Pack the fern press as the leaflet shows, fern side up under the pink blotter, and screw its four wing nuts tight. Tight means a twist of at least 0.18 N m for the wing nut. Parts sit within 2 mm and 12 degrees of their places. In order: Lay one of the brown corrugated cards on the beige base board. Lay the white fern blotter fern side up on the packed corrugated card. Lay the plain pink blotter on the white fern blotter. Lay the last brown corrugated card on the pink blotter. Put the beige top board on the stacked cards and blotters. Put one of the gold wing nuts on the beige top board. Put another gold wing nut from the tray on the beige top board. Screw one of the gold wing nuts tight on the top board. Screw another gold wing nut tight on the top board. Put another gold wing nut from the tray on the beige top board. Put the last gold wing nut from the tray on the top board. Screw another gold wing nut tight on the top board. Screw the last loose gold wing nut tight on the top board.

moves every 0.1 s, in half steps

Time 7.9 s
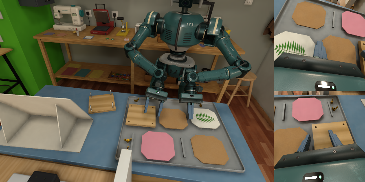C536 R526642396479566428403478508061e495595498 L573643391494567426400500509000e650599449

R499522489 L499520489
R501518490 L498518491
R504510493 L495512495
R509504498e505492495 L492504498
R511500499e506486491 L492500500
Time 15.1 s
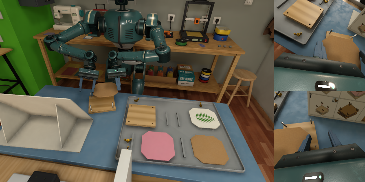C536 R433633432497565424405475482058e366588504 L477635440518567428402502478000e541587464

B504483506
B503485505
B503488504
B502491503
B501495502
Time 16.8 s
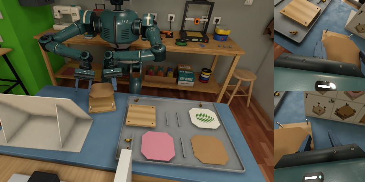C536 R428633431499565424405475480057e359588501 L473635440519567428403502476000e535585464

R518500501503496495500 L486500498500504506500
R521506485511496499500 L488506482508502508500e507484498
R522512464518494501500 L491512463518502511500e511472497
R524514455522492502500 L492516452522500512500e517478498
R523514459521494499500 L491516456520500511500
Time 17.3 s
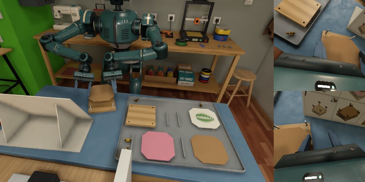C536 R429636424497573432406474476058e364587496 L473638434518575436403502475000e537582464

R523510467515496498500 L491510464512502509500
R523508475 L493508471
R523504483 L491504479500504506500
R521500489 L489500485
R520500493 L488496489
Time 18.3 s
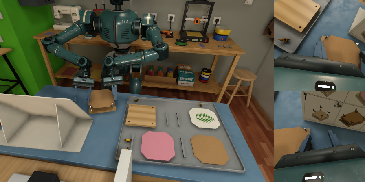C536 R430639416498572431406474476058e368588493 L474641426518574435403501475000e538583464

R516508508484496492500 L487502503481504501500
R518506509484496492500 L487502503481504501500
hold
hold
R517498505500494494500
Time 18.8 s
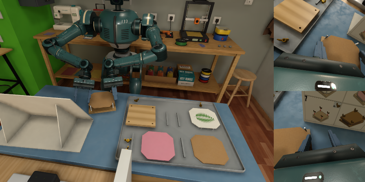C536 R430640417499564423406474479058e366592496 L475642426519566427403501475000e536584464

hold
hold
hold
R519510507 L487506501
R519518507501496496500 L487514501
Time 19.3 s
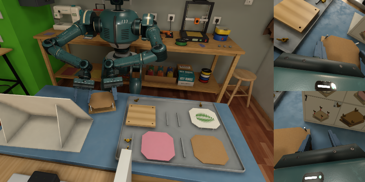C536 R430640417500564423406474478058e366592496 L474643426519566427403500475000e536585464

R519522505 L486518498
R517518505e505502497 L486514498
R517514505e505502497 L485510500
R519508505 L487506501
R519504507
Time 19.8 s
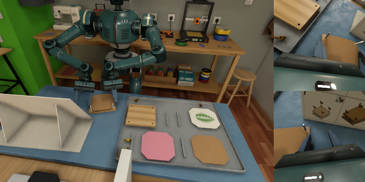C536 R430645417500564423406474479058e367594496 L474647426519566427403501475000e535587465

hold
hold
R510500503 L495498503
R500498500 L503498503
R494498498 L509498504
R490498499 L512498503
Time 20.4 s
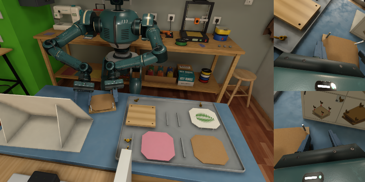C536 R430645417502564423406475477060e366593497 L475646427517566427403499476000e537587465

R490496497 L512496503
R492492498 L508492502
R496482501 L503484503
R496474507500502500491 L498474506500500500514e501480496
R499464512501506498500 L497464503500504500506
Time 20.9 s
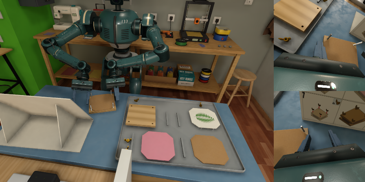C536 R428642417502564423406476477055e364592498 L477643428517566427403499476000e539585465

R502462515499510496486 L498460499500512500508
R510470519500520494500 L499468487501520498500
R513480520499528489488 L502478476501528498503
R515488521499532487500 L502486469500532500500
R515490521499534489488e532510479 L502488469500534500504
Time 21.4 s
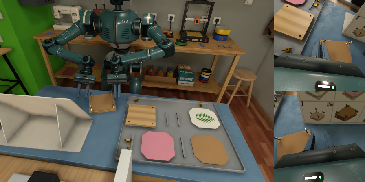C536 R430635421494564423402482492031e366593496 L477636425505566425400499492008e547578466

R517488521499534489500 L500486469500534500500
R515488521499534489488 L502486469502534499503
R515490521501534488500e537502477 L502488469502534499500
R515490521501534488488e536490474 L502488469500534500503
R515488521499534489500e536480472 L504488470500534500500
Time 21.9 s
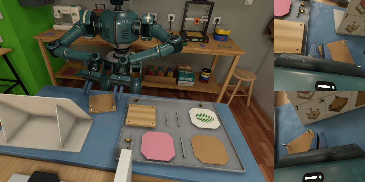C536 R434632427476566428404493526001e376593490 L477632416481566428403500526018e558573469

R515490522499532489500e536478474 L503488472502534501500
R512492518498528491500e530482479 L502488478502528501500
R507494512500520494500e522490487 L502492484500520500500
R504498507501510496500e512494493 L500496492
hold
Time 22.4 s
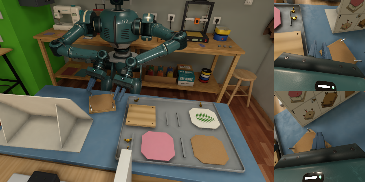C536 R437630431466567434411500545000e382590486 L477630411466567434411500545018e563569471

hold
hold
hold
B500502501
B501505503
B501509506
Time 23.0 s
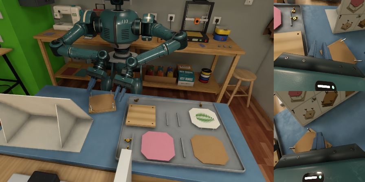C536 R438630431467567434411500545000e383589485 L478630410466567434411500545018e564569471

B502513509
B502517511
B503521513
B503524515
B504527517
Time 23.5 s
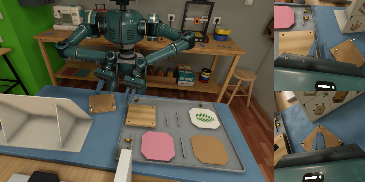C536 R453630427469567433409500541000e395589479 L494630409469567432409500541018e576569473

B504530519
B504532521
B504535522
B504537523
B504538524
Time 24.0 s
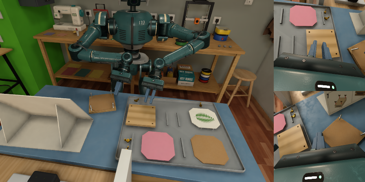C536 R476630423474567431406500535000e418589470 L519630407474567430406500535018e599569477

B505539526
B505540526
B505540526
B505541526
B505540526
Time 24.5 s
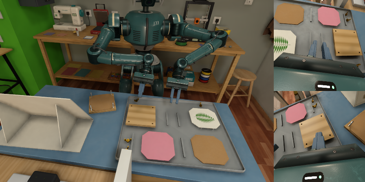C536 R513630419481567428403500525000e448589461 L556630408481567428403500525018e627569485

B505540525
B504539525
B504537524
B504535523
B504533521
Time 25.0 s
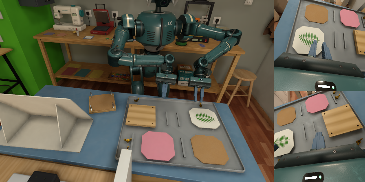C536 R544630419488567427401500517000e476589455 L589630412487567427401500517018e652569495

B504531520
B504528518
B504526517
B503522514
B502519512
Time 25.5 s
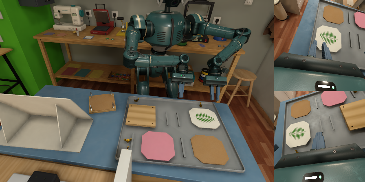C536 R567630421492567426401500510000e497589452 L612630416492567426401500510018e670569503

B502515509
B502511507
B501507505
hold
hold
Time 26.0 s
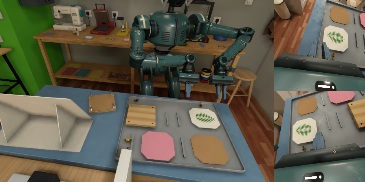C536 R575630422494567426400500508000e504589451 L621630418494567426400500508018e676569507

hold
hold
hold
hold
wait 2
R502532494e502494499 L498528491500500500504
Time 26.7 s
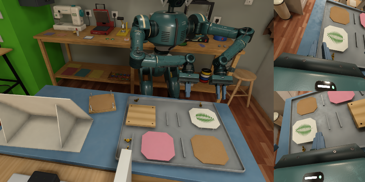C536 R575630422494567426400500508000e504589451 L620630418494567426400500508018e676569507

R502564486e509492498 L499558481500500500506
R503578482e516484496 L498574477
R503570482e513498499 L500564475500498500500
R500550477e508508502 L498548475
R497536472e501510502 L497534470
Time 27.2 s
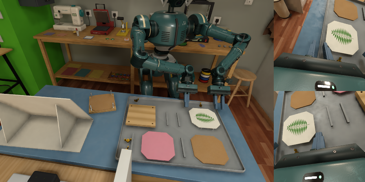C536 R576646417494567426400500508000e507589451 L620645412495567426400500507024e671578502

R497518464 L497518464
R498506458 L497506458
R498498454 L497498456
R495498455 L497498456
R494498459 L498498458
